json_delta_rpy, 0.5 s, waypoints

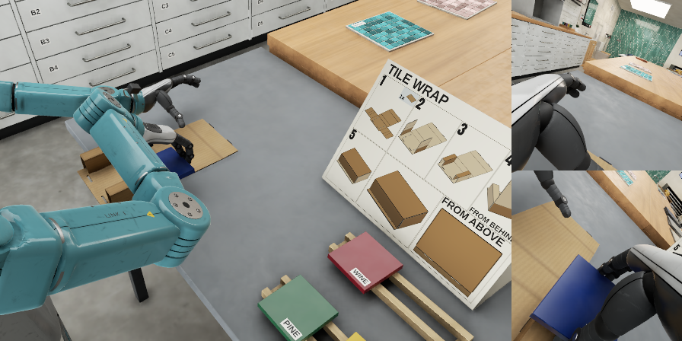R 476 36 74, 0 0 -100, 98 -19 0, 96, tips 15 -8 124, 21 103 125, 4 103 125. L 685 165 70, 55 -72 -43, -82 -56 -10, 96, tips 15 36 107, 21 -130 107, 4 -130 108. Base. Camera 43 -640 775, 54 50 -68, 68 -73 0

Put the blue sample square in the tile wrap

{"right": {"position": {"x": 0.1, "y": -0.2, "z": 0.9}, "rotation": {"roll": 0.0, "pitch": 0.0, "yaw": -0.5}, "grip": 0.85, "thumb": {"thumb_x": 1.9, "thumb_y": 41.6, "thumb_z": 1.8}, "index": {"index_x": -0.9, "index_y": -29.6, "index_z": 3.4}, "middle": {"middle_x": 0.2, "middle_y": -12.6, "middle_z": 0.7}}, "left": {"position": {"x": 0.1, "y": 0.1, "z": 0.0}, "rotation": {"roll": -0.1, "pitch": -0.1, "yaw": 0.0}, "thumb": {"thumb_x": -0.1, "thumb_y": 0.0, "thumb_z": 0.1}, "index": {"index_x": -0.1, "index_y": -0.2, "index_z": 0.9}}, "base": {"forward": -13.2, "left": 37.4, "turn_left": 0.0}}
